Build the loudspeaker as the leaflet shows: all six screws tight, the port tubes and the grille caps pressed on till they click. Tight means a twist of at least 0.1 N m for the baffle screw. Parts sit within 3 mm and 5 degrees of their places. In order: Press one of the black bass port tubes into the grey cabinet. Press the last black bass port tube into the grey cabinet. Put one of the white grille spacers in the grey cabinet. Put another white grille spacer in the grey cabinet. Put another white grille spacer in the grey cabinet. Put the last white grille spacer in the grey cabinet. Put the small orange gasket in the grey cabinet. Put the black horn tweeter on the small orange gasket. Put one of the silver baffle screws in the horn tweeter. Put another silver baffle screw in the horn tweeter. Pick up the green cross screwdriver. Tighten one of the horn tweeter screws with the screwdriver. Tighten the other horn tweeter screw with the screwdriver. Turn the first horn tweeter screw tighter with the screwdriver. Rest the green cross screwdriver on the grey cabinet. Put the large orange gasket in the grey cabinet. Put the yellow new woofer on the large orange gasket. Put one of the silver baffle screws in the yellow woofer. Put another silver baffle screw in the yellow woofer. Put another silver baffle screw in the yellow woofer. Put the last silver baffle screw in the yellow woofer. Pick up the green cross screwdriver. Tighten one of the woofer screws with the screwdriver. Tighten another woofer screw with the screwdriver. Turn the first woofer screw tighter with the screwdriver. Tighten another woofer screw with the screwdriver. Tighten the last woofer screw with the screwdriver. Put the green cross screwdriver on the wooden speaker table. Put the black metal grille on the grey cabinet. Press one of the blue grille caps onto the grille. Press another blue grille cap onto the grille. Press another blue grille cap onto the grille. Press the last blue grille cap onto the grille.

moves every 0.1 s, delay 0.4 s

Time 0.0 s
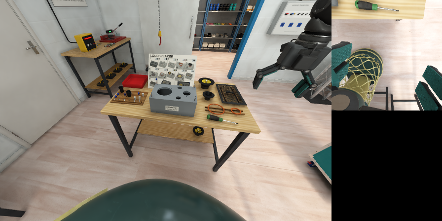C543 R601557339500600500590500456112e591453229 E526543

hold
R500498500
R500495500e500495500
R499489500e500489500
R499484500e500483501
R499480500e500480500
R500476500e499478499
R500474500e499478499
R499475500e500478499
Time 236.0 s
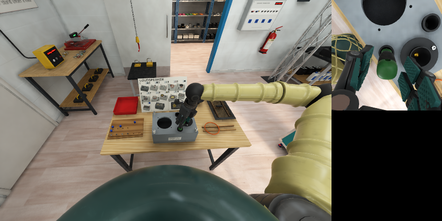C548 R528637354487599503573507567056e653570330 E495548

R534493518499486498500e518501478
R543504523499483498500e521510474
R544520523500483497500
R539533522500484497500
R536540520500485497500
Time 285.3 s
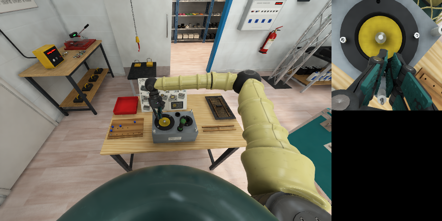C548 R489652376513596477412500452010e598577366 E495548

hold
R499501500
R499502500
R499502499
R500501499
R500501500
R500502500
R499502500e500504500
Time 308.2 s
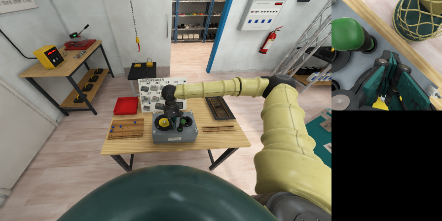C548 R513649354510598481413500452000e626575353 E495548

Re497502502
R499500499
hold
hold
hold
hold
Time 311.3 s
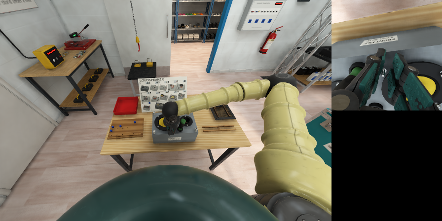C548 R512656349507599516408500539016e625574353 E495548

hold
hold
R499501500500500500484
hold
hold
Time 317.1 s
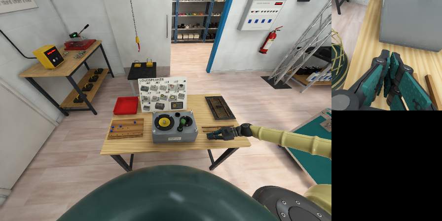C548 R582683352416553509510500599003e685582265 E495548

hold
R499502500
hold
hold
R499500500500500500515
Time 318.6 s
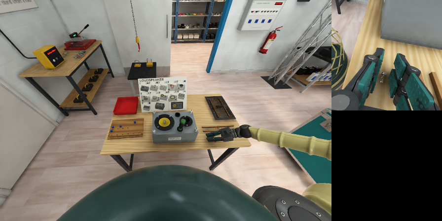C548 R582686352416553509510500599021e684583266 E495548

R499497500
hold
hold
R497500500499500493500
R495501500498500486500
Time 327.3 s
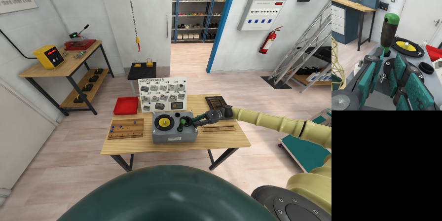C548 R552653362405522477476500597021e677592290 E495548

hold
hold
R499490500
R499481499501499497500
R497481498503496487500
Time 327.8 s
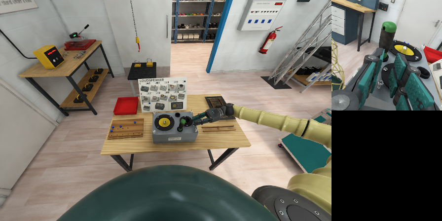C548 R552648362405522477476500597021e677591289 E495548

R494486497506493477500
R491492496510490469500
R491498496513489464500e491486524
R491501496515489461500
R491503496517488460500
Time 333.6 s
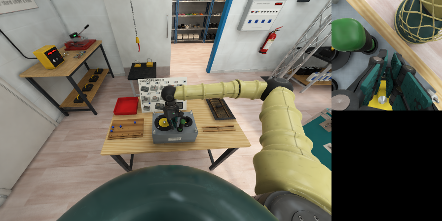C548 R513649354511598482415500447009e626579353 E495548

R499507502
R499504501
hold
R500500500
hold
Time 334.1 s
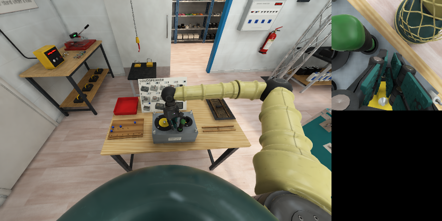C548 R513651354511598482415500447009e626580353 E495548

R499500500
hold
hold
hold
R500500500
R500501500
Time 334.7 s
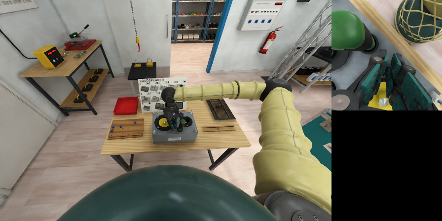C548 R513652354511598482415500447009e625580353 E495548

R500503500
R499503500
R499503500
hold
hold
hold
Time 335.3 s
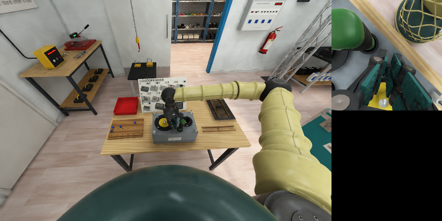C548 R513653355511598482415500447009e625580353 E495548

R500500500
R500501500
R500502500
hold
R499502499
R499502499
R500502500
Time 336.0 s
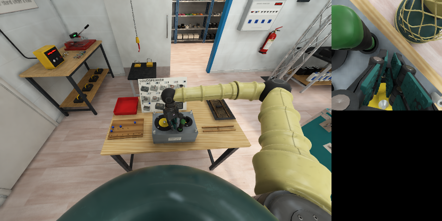C548 R513654355511598482415500447009e625581353 E495548

Re501504499
R499501500
hold
hold
hold
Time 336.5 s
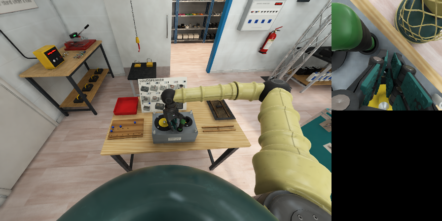C548 R513655354511598482415500447010e625581353 E495548

R499500500
R499499499
R499498499
hold
hold
R499499500500500500514
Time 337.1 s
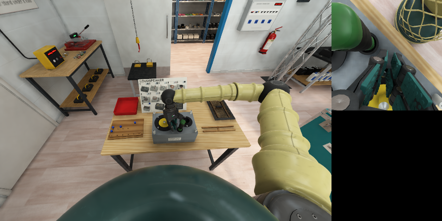C548 R513656355511598482415500447009e625582353 E495548

R500499500500500500508
hold
hold
hold
R499498499
R499490499
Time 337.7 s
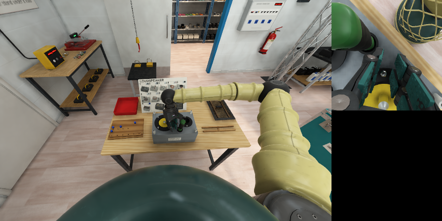C548 R513655355511598482415500447023e625582353 E495548

R500479500e500490500
R500466500e503485499
R500457500500501500500
R499451500500505500500e503474498
R500453499500511500500e504478496
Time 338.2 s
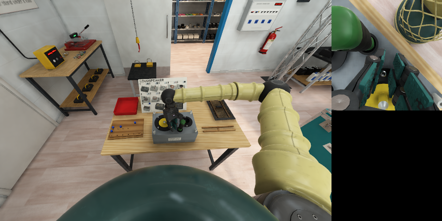C548 R513654354511598482415500447018e625581353 E495548

R504468499500525499500e514484491
R508486499501539499500e521493486
R510496499502546499500e525499483
R510499499502547499500e524498482
R509499499501546499500e522496482
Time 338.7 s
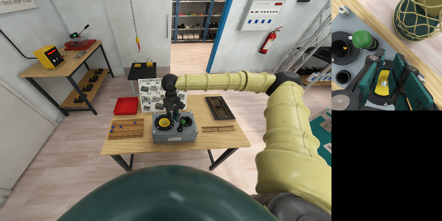C548 R513631354510598482411500454018e628569352 E495548

R508499499501546498500e521496483
R509500499501547498500e520498483
R510500499501547498500e518496483
R510500499500546498500e519496483
R510500499500546498500e516496484
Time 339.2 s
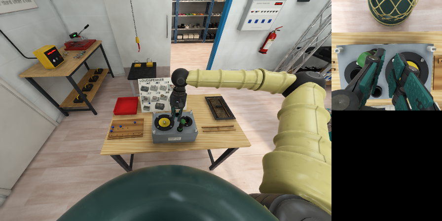C548 R518627354496598482405502532018e639566343 E495548

R509500499500546498500e513496486
R509500499500547498500e512497487
R509499499499547498500e510498489
R509500499498546498500e510497490
R508501499498541499500e506497492
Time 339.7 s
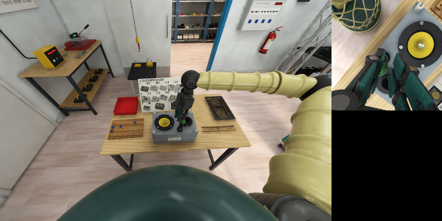C548 R523627354487599491463504593018e648564334 E495548

R507502500499535499500e507501493
R505502500499527499500
R503502499499518499500
R501501499500509499500
R500500500500503500500
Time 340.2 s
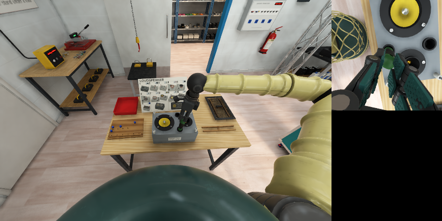C548 R528627353486599499538506592018e654563328 E495548

hold
hold
R498508501500500499538
R496518502499500499500
R495525501e493513508
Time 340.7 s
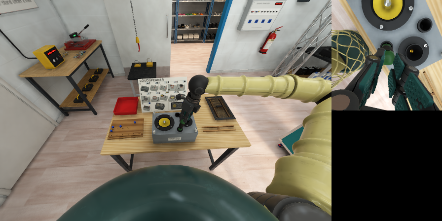C548 R530628353487599503569507573018e655563327 E495548

R497527500
R498524500
R498519500
R498513500
R498507500
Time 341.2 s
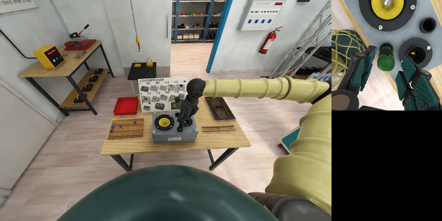C548 R529634354488599502569507573055e654566329 E495548

R499503500
hold
hold
hold
R499500500500500499460
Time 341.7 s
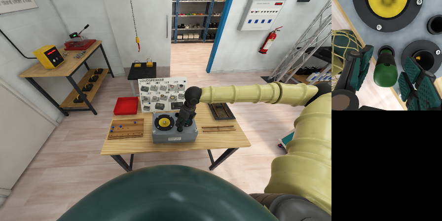C548 R528644354488599502569507572056e652569331 E495548

R499500500500500499460
R499500500500500500460
R500499499500500500463
hold
hold
R500500500
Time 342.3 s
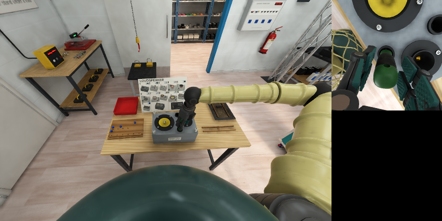C548 R528644354489599502569507572037e652569332 E495548

hold
R497499500500500497500
R493497501499500490500e477494523
R492493501498499489500
R495488501
R499482500500500498500
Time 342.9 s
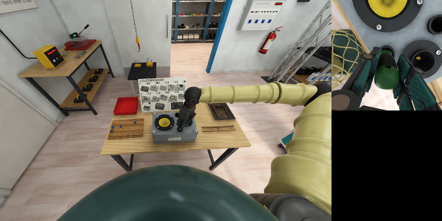C548 R528644354489599502569507572031e652569331 E495548

R501477499
R499469500e501487498
R497458500e500483497
R496452499499495500500e499478497
R495452499499486500500e496477499
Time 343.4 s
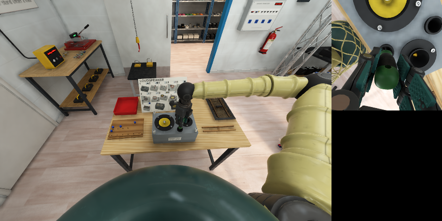C548 R526639354500600500569500573031e645565338 E495548

R490464499500473500500e492484504
R485482499500459500500e487494510
R481496498500450500500e484502514
R481500497499448500500e483504515
R481499497500448500500e482504515
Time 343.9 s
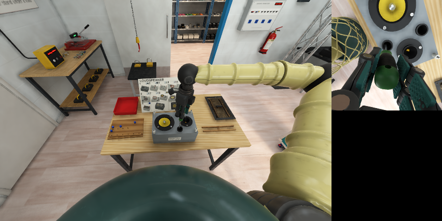C548 R524616354500600500558500582031e644555337 E495548

R481498497500448501500e484504513
R481499497500448501500e482505513
R481499498500448500500e481505514
R481499498500448500500e481506514
R480499497500448500500e482504513
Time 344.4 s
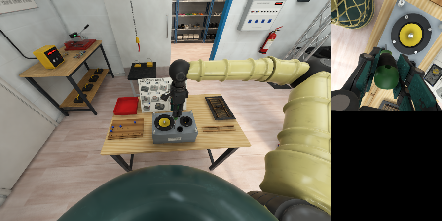C548 R515613353500600500469500595031e636554344 E495548

R481499497500448501500e481506512
R481499497500448501500e482505511
R481499497500448500500e481506512
R481499497500447500500e479507512
R481498498500447500500e481506511
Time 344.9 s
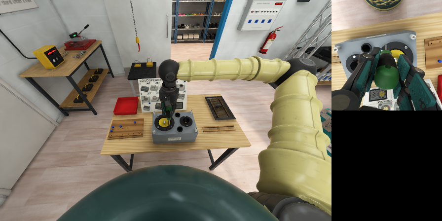C548 R505613351500600500404500529031e626557351 E495548

R481499498500448500500e481507511
R483499497500452500500e481507510
R485499497499457500500e483506508
R487499498499465501500e487502505
R490499499500473501500e490503504
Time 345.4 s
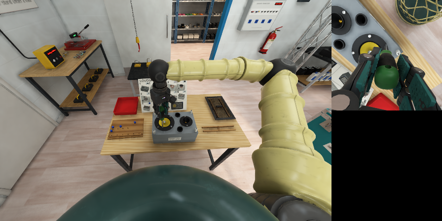C548 R495612350500600500423500437031e616560358 E495548

R494499499500483500500
R498500499500493500500
hold
R500500499500500500500
hold
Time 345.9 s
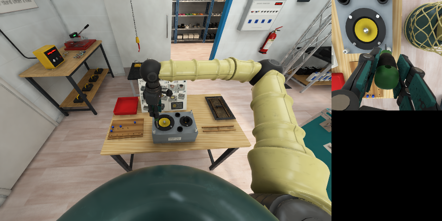C548 R488612349500600500478500402031e608563362 E495548

R500501506
R500504518
R501506520e504505499
R501507512e501508500
R500506503
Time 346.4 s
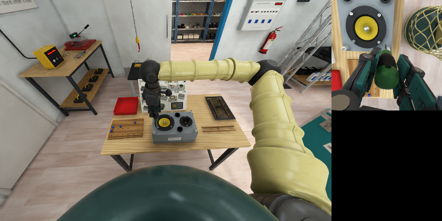C548 R488612349500600500482500402031e607563362 E495548

R499505499
R499504499501511500500
R499502500500532500500e498498500
R499502501500547500500e499497500
R498502501500552500500e498495500
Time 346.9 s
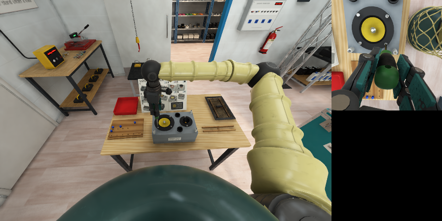C548 R488615356500600500481500402031e608565362 E495548

R498501501500553500500e498494500
R498501501500553500500e498495500
R499501501500553500500
R499501501500553500500e501493499
R500501501500552501500e502495498
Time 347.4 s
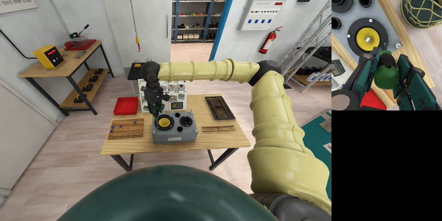C548 R488616356500600500423500437031e608563362 E495548

R500501501500552501500e502495498
R500501502500553501500e503494498
R500501501500553500500e501495499
R500501501500553500500e502496499
R501501501500552500500
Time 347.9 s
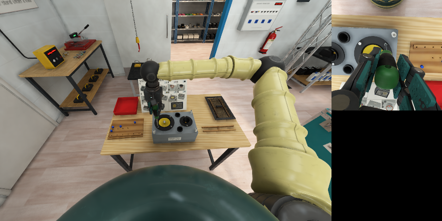C548 R488616357500600500404500529031e607559361 E495548

R501501500501552501500e503491497
R501501500501553500500e503494498
R501501500500553500500e502494498
R501501500500552500500e502493498
R502501499501552500500e503491497
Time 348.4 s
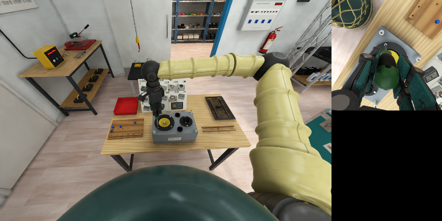C548 R488616358500600499471501596031e608555361 E495548

R501501498501553500500e500492498
R501501498500553500500
R500501499500552500500e500491498
R500501499500552500500e500493498
R499501498500553500500e499491498
